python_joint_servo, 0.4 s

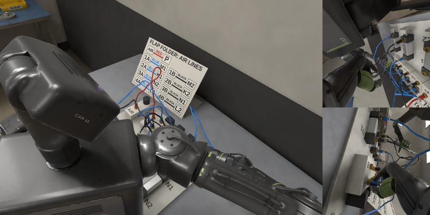R joints 91 133 -137 116 -12 42 -10, 216 -409 71, 84 -3 -55, 12 98 13, 5, tips 12 33 124, 16 61 126, 7 45 63, -11 43 56, -22 42 51. L joints 48 31 -57 114 -63 61 46, 310 -80 217, 18 -92 -34, 98 19 0, 11, tips 15 -28 124, 15 -66 125, 6 -43 74, -10 -40 66, -21 -39 60. Torso joints 461. Base. Camera -228 -118 826, 68 -19 -71, -22 -97 6
right.servo_j([1.580, 2.319, -2.384, 2.027, -0.210, 0.740, -0.168])
right.gripper.move(0.005)
right.move_thumb(0.012, 0.033, 0.124)
right.move_index(0.016, 0.061, 0.126)
right.move_middle(0.007, 0.045, 0.063)
right.move_ring(-0.011, 0.043, 0.056)
right.move_little(-0.022, 0.042, 0.051)
left.servo_j([0.835, 0.536, -1.001, 1.991, -1.093, 1.063, 0.800])
left.gripper.move(0.011)
left.move_thumb(0.015, -0.028, 0.124)
left.move_index(0.015, -0.066, 0.125)
left.move_middle(0.006, -0.043, 0.074)
left.move_ring(-0.010, -0.040, 0.066)
left.move_little(-0.021, -0.039, 0.060)
torso.move(0.461)
base.move(0.000, 0.000, 0.000)

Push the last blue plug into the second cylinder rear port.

right.servo_j([1.381, 2.421, -2.241, 2.045, -0.139, 0.888, -0.222])
right.gripper.move(0.013)
right.move_thumb(0.014, 0.027, 0.124)
right.move_index(0.015, 0.066, 0.125)
right.move_middle(0.007, 0.044, 0.069)
right.move_ring(-0.010, 0.040, 0.063)
right.move_little(-0.022, 0.039, 0.056)
left.servo_j([0.840, 0.536, -0.999, 1.993, -1.091, 1.064, 0.806])
left.move_index(0.015, -0.065, 0.125)
left.move_middle(0.006, -0.044, 0.074)
torso.move(0.459)
